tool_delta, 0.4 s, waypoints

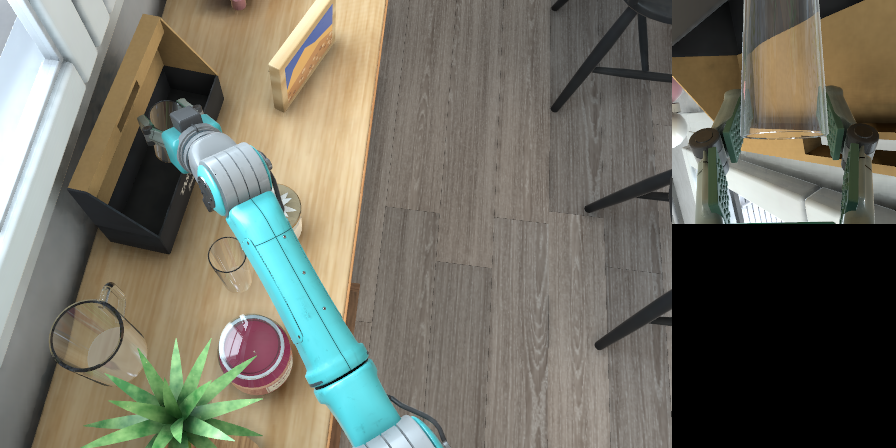R -245 824 520, -55 48 69, -82 -14 -55, 51. Camera 960, 1 92 39, 100 -1 0

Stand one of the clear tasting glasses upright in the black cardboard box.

R512505517509514489492
